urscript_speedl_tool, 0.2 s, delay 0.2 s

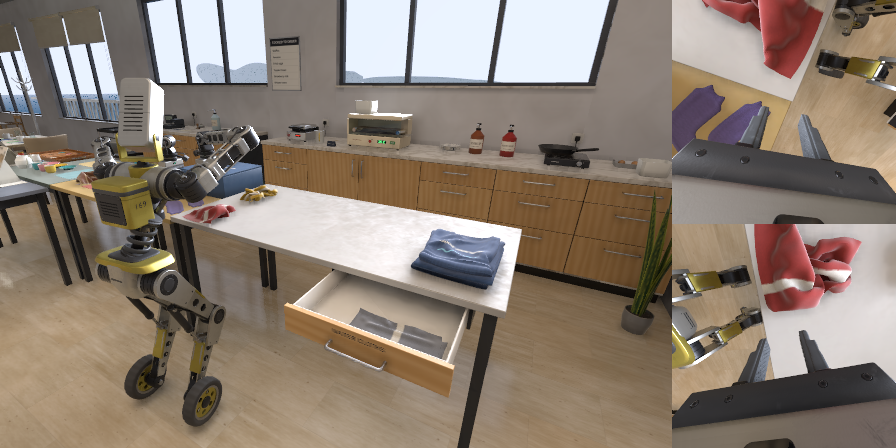R -596 426 1587, 0 100 0, 39 0 92, 42. L -817 457 1681, 0 100 0, -40 0 -92, 42. Base. Camera 1448, 0 37 93, 100 -1 0

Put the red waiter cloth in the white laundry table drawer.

speedl(in_tool([0.000, 0.000, 0.000, 0.00, 0.00, 0.00]), a=5) # right
rq_move(158) # right
speedl(in_tool([-0.006, 0.000, 0.000, 0.00, 0.00, 0.00]), a=5) # left
rq_move(157) # left
set_base([0.000, 0.000, -0.24])
